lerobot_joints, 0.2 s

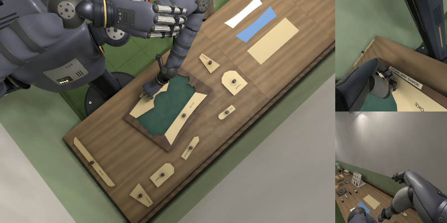R joints 148 -9 -78 85 -84 36 -77, 210 352 699, -25 73 -64, 79 54 30, 96, tips 15 -12 123, 21 106 124, 4 106 125, -13 107 122, -28 104 102. L joints 60 91 -119 129 100 -22 -85, 207 270 42, 8 -3 -100, 3 100 -3, 9, tips 15 -33 124, 19 -57 125, 5 -58 126, -12 -52 122, -27 -54 109. Torso joints 790. Camera 524 212 1181, -15 8 -99, 43 91 1
{"right_j1.pos": 148.0, "right_j2.pos": -8.5, "right_j3.pos": -78.0, "right_j4.pos": 85.0, "right_j5.pos": -83.5, "right_j6.pos": 36.2, "right_j7.pos": -77.0, "right_grip.pos": 100, "right_thumb_x.pos": 15.0, "right_thumb_y.pos": -12.0, "right_thumb_z.pos": 123.1, "right_index_x.pos": 21.1, "right_index_y.pos": 105.7, "right_index_z.pos": 124.2, "right_middle_x.pos": 4.0, "right_middle_y.pos": 106.2, "right_middle_z.pos": 125.3, "right_ring_x.pos": -12.5, "right_ring_y.pos": 106.7, "right_ring_z.pos": 121.6, "right_little_x.pos": -28.1, "right_little_y.pos": 104.4, "right_little_z.pos": 102.2, "left_j1.pos": 60.3, "left_j2.pos": 90.6, "left_j3.pos": -119.2, "left_j4.pos": 128.5, "left_j5.pos": 100.2, "left_j6.pos": -21.9, "left_j7.pos": -84.9, "left_grip.pos": 10, "left_thumb_x.pos": 15.0, "left_thumb_y.pos": -33.5, "left_thumb_z.pos": 123.7, "left_index_x.pos": 18.7, "left_index_y.pos": -57.0, "left_index_z.pos": 124.8, "left_middle_x.pos": 4.9, "left_middle_y.pos": -58.4, "left_middle_z.pos": 125.9, "left_ring_x.pos": -12.1, "left_ring_y.pos": -52.0, "left_ring_z.pos": 121.8, "left_little_x.pos": -27.2, "left_little_y.pos": -53.8, "left_little_z.pos": 109.4, "t1.pos": 789.5}

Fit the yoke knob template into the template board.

{"right_j1.pos": 148.0, "right_j2.pos": -8.6, "right_j3.pos": -78.0, "right_j4.pos": 84.9, "right_j5.pos": -83.5, "right_j6.pos": 36.3, "right_j7.pos": -77.2, "right_grip.pos": 100, "right_thumb_x.pos": 14.9, "right_thumb_y.pos": -11.9, "right_thumb_z.pos": 123.1, "right_index_x.pos": 21.1, "right_index_y.pos": 105.6, "right_index_z.pos": 124.3, "right_middle_x.pos": 3.9, "right_middle_y.pos": 106.2, "right_middle_z.pos": 125.3, "right_ring_x.pos": -12.6, "right_ring_y.pos": 106.7, "right_ring_z.pos": 121.6, "right_little_x.pos": -28.2, "right_little_y.pos": 104.3, "right_little_z.pos": 102.2, "left_j1.pos": 60.2, "left_j2.pos": 90.5, "left_j3.pos": -119.3, "left_j4.pos": 128.4, "left_j5.pos": 100.2, "left_j6.pos": -21.8, "left_j7.pos": -84.9, "left_grip.pos": 0, "left_thumb_x.pos": 15.4, "left_thumb_y.pos": -32.8, "left_thumb_z.pos": 123.8, "left_index_x.pos": 18.8, "left_index_y.pos": -57.5, "left_index_z.pos": 124.8, "left_middle_x.pos": 4.9, "left_middle_y.pos": -58.5, "left_middle_z.pos": 125.9, "left_ring_x.pos": -12.1, "left_ring_y.pos": -52.5, "left_ring_z.pos": 121.7, "left_little_x.pos": -28.0, "left_little_y.pos": -54.6, "left_little_z.pos": 109.4, "t1.pos": 789.3}
